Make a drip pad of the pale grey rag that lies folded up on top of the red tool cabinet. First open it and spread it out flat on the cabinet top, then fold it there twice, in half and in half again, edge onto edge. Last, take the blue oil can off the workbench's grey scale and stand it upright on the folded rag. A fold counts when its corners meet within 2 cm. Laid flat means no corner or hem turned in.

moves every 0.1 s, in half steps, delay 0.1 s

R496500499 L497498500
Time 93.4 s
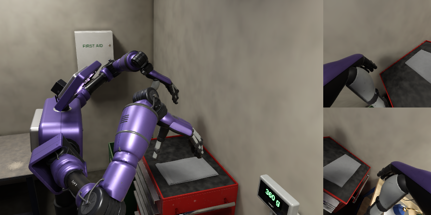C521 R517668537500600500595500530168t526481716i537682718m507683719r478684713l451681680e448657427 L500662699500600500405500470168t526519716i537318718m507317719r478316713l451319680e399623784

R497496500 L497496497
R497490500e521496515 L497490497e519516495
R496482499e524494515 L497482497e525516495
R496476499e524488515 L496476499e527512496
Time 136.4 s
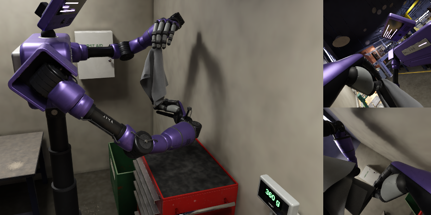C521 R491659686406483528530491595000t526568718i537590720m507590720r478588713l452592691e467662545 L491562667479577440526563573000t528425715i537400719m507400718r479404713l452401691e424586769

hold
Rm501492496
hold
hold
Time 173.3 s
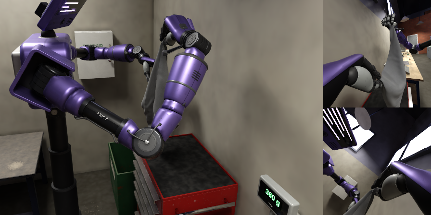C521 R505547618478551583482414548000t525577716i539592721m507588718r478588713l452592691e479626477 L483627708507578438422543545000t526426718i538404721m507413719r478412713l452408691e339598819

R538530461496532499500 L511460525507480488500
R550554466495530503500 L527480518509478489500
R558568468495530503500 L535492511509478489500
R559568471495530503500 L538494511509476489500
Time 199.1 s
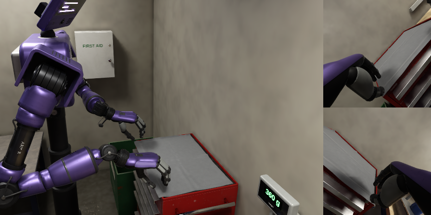C521 R496727562542591498587460528038t526550718i537614719m507614720r478615713l452618691e330688487 L455729697536592516407537495039t526451718i537385720m507385719r478385713l452381691e328664787

hold
L496498499
hold
hold
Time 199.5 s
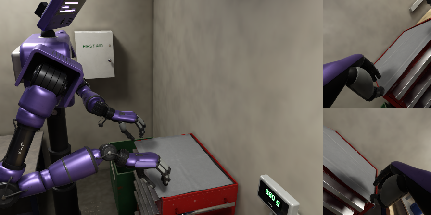C521 R496727562542591498587460528038t526550718i537614719m507614720r478615713l452618691e330688488 L455728697536592516407537495039t526451718i537385720m507385719r478385713l452381691e328664787

R499528489i500501500m500501500r500501500l500501500 L491526492501502498500
R497552482500500503500 L485550487500502497500
R496554483t501499500 L486550488
R498534490 L494530495e511506493
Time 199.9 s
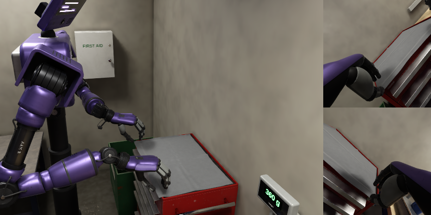C521 R496735560540591498588462528039t526550718i537614719m507615720r478615713l452619691e330687486 L453735696537592515408538496039t526451718i537385720m507385719r478384713l452381691e325667785

R497526497 L497522500e518502497
R496524499 L497522500e517502496
R496522499e529514506 L496524499
R496520499t500503500i500499500m500499500r500498500l500498500e534512497 L497520497t500499500i500501500r500502500l500502500
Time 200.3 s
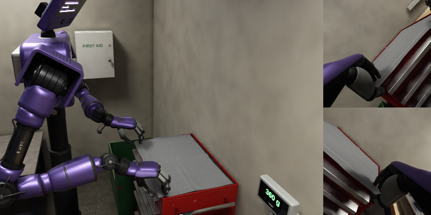C521 R496741559540591499588461528040t526549718i537614719m507615720r478615713l452619691e329687487 L453741696537591516408538496039t526451718i537385720m507385719r478384713l452381691e325668784

R496514499501500496500t500502500i500498500m500498500e527510502 L497512497500500497500t500495499i500503499m500501499r500506500l500506500
R497504500502500494500t500504500i500496500m500496500r500497500l500496500 L498504499501500493500t500497500i500504500m500503500r500503500l500503500
R497502500502500494500t500505498i500498499m500498499r500494500l500494500e516510509 L496504499501500493500t500496499i500502499m500501500r500504500l500504500
R498502499502500491500t500511498i500495499m500497499r500494500l500494500e519510503 L496502499501500493500t501491498i500505499m500502500
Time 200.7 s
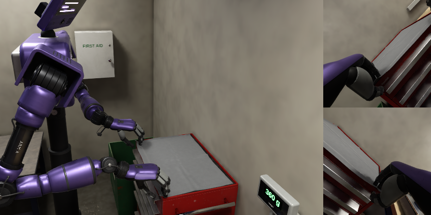C521 R496743559543590499587458527034t527552718i537612720m507612720r478613713l452616691e327686487 L453743695541590515409542496034t526447717i537387719m507387719r478389713l452385691e324668784

R498502499502500491500t501515496i500492498m500496499r500495500e519510503 L498502499501500493500t502481495i500510497m500505498r500503500l500503500
R498502499502500491500t501516496i500491498m500496499l500498500e519510503 L497502497501500493500t502481495i500511497
R497502500502500491500t502519494i499488497m500494498l500498500e520510504 L496502499501500493500t502481494i499513496m500506498r500502500l500502500
R496502499502500494500t501514495r500499500 L494502498500500494500t501486496i499513497m500505499r500502500l500502500
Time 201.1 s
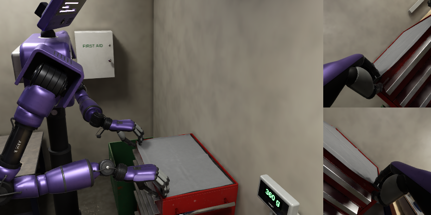C521 R497743559549587501584452527011t528570714i537606718m507608718r478607713l452611691e324685487 L454743695546588516412547496011t528429712i537392718m507392717r478392713l452388691e322669783

R494502498503500497500t500507498r500498500l500498500e524512502 Lt500493498i499511498m500503500r500502500l500502500
Rt500500501i500495499m500498500l500498500e530512499 L494500498501502498500t500498500i500509498r500502500l500502500
Rt500494502i500497499m500499500r500498500 Lt499502501i500509498m500500501r500503500l500503500
Rt499491503i500499500m500500501r500498500l500498500 Lt499505502i500507499m500499501r500503500l500503500
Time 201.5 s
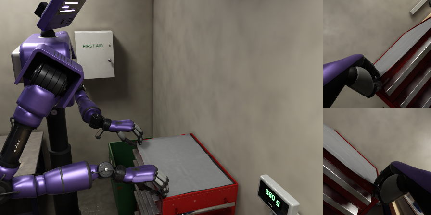C521 R497743559552586502582450526007t528573713i536606718m507606718r478605713l452608691e323685488 L454743695548586516413549496007t528427713i536392719m507395717r478394713l451391691e321669783

Rt499485504i500503501m500501501r500499500l500500499 Lt498509503i500505499m500498501
R494500498502500491500m500497501l500501500 L493500496501500493500t499509503i500504499r500502500l500502500
R490496497505500481500t500498501i501500500m501500500l500501500 L487498497501500483500t499505502m500500501
R484494497506502477500t500498501i501500500m500499500r500501500 L483496496502500476500t500501500i500504499
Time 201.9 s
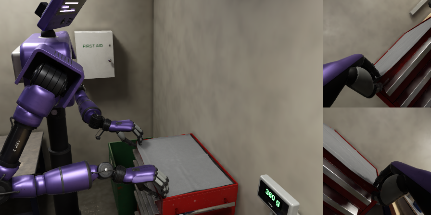C521 R497743559555583503580446526023t527559717i536608719m507606719r478604713l452608691e317684494 L454742695551584516415552496016t527436716i537393719m507394718r478397713l451394691e319670782

R484496497508502478500t500501501i500496500m500498500 L483498496501500477500t499504502i500499500m500502501r500498500l500498500
R491500498 L491500498500500487500t500498500i500503500m500500499r500499500l501500500
R500502497t500502500i499500500m500499500r500498500l500498500 Lt500504501i500501500m500501500r500498500l500498500
Rt500501500i500498500m500499500r499500500l501500500 L503500497502500501500t500498500m500501500r500502500l500502500
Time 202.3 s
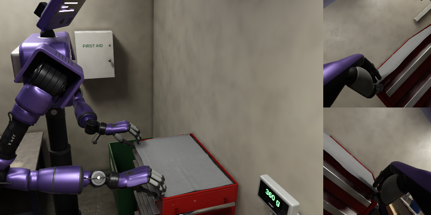C521 R495741559565575507572435524019t527560718i537605719m507604719r478605713l452608691e308682509 L452741695562577516423563496017t527437717i537394719m507395718r478396713l452393691e315671780

Rr500501500l500501500 Lt500494498i500503499m500503500
Rr500501500l500501500 Lt501489497i500505498m500503499
Lt501492498i500505499r500502500l500502500
Lt500498500i500503499m500501500l500501500
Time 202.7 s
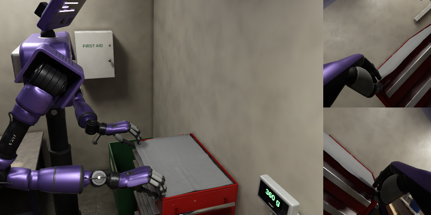C521 R496741559565576506573436523017t527560718i537604719m507604719r478605713l452608691e309683509 L453741695562577517422563497007t527430715i537396718m507398718r478398713l452395691e315672780

R498498499 L498498499500500500500t500502501
R496496499501500498500t500506500i500495500m500495500r500495500l500495500 L496496499501500498500t500494498i500506498m500502499l500501500
R491492498501500496500 L493494496501500496500t502483494i499511497m500505498r500501500
R490490497501500493500t500506500i500495500m500495500r500495500l500495500 L490490494501500493500t502478491i499513496m500507497
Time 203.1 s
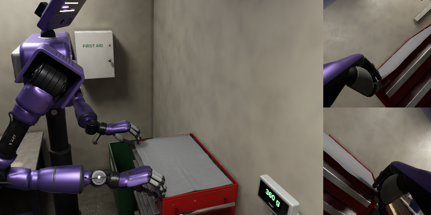C521 R496741559565576506573435523012t527563718i537602720m507601719r478602713l452606691e308682510 L453741695562576517423564497001t527427714i537399717m507399718r478400713l452396691e315672780

R488490498502500491500t499505500i500494500m500495500r500495500l500495500 L488490495501500493500
R490494499502500494500t499505500i500495500m500495500r500495500l500495500 L490492497500500494500t502482493r500501500l500501500
Rt500505500i500494500m500495500r500495500l500494500 Li499512496m500502500
Rt500505500i500494500m500495500r500495500l500494500 Lr500501500
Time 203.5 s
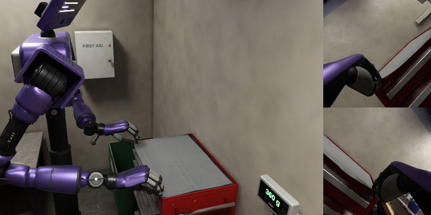C521 R494739558569572507569432523000t526569718i537595720m507595719r478596713l452599691e304681517 L451739694566573517426567497000t527423713i536399718m507404716r478401713l452397691e313672779

Rt500506500i500493500m500495500r500495500l500494500 Lt502482493i499514496m500502500r500501500l500501500
Rt500505499i500493499m500494500r500495500l500495500 Lm500503500
Rt501516495i499489496m500495498r500496500 Lr500501500l500502500
Rt503530490i498482494m501492496 Lt503481493i500515495r500502500
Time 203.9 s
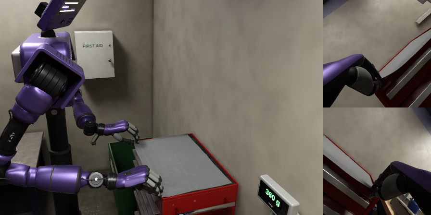C521 R494739558568573507570432522000t526568720i537592721m507591721r478590713l451592691e305681516 L451739694566574517426567497000t527423713i536399719m507405717r478402713l452398691e313672779

Rt504541484i497478491m501490494 L500500500m501503499l500502500
Rt504539485 Li499516495
Ri498477491 Lt502480492m500504498r500501500l500501500
Lr500501500
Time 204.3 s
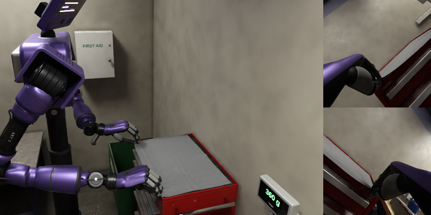C521 R494739558568573507570432522000t525572719i536593721m507590719r478588713l451591691e304681516 L452739694566574517426567496000t527423714i537399719m508405717r478404713l452401691e313672779

Li499517494l500501500
Lr500501500
hold
hold
Lt503480492
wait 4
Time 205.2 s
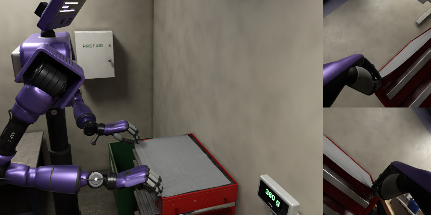C521 R494739558568573507570432522000t526573719i538593721m507590720r478588713l451591691e304681516 L452739694566574517426567497000t527422714i537399719m507406717r478405713l452402691e313672779

hold
R500502500
hold
hold
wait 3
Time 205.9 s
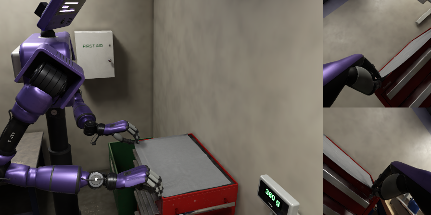C521 R494739558568573507570432522000t526573719i538593721m507590720r478588713l451591691e305681516 L451739694566574517426567497000t527422714i537399719m507406717r478405713l452402691e313672779

hold
hold
hold
hold
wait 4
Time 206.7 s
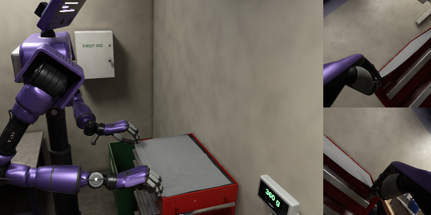C521 R494739558568573507570432522000t526573719i538593721m507590720r478588713l451591691e305681516 L451739694566574517426567497000t527422714i537399719m507406717r478405713l452402691e313672779

hold
R497498500 L497496500
R497482503 L495482506
R496464505e528512458 L494464513
R495450506e532510440 L494454513
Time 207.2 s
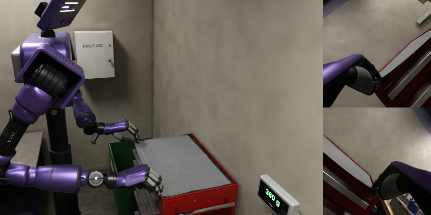C521 R494736559568573507570432522000t526573719i538593721m507590720r478588713l452591691e304680514 L451735695566574517426567496000t527422714i537399719m507406717r478405713l452402691e312670781

R495442503e534510432 L493448512
R494432500e541510417 L492436509
R494420500e547510409 L494420508
R494414500e555510410 L495414506
